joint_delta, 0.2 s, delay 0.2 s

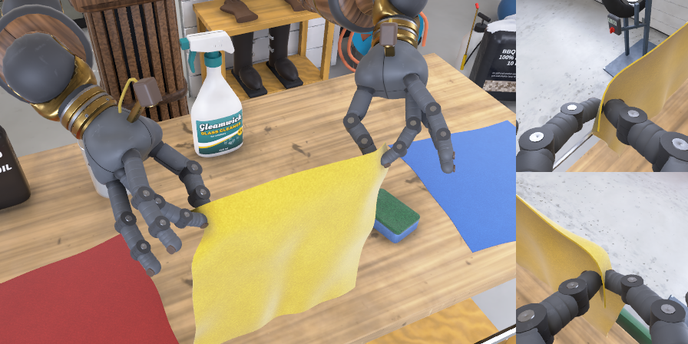R joints 70 0 41 34 -60 37, 914 -121 291, 71 49 -50, 66 -72 23, 0, tips 0 -10 146, 23 77 145, 0 6 148, -23 78 145. L joints 70 0 40 35 -61 36, 914 121 293, 71 -50 -50, -66 -71 -23, 0, tips 0 11 146, 23 -78 145, 0 -6 148, -23 -78 145. Torso joints 781. Camera 1283 -208 706, -66 29 -69, 40 92 0

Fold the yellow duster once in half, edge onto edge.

R501502493508493488500t500512495i500500500m500483492r500500500 L497501501502497494501t500489495i500499500m500518491r500499500
